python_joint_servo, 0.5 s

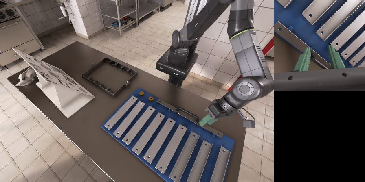R joints -46 46 74 -19 60 6, 553 333 980, 23 -18 -96, 74 -61 29, 39. Torso joints 480. Base. Camera 923 223 1510, -51 -37 -78, -57 82 -2
arm.servo_j([-0.807, 0.797, 1.288, -0.340, 1.045, 0.097])
arm.gripper.move(0.039)
torso.move(0.480)
base.move(0.000, 0.000, 0.000)

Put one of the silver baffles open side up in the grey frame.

arm.servo_j([-0.803, 0.920, 1.024, -0.196, 1.217, 0.344])
arm.gripper.move(0.014)
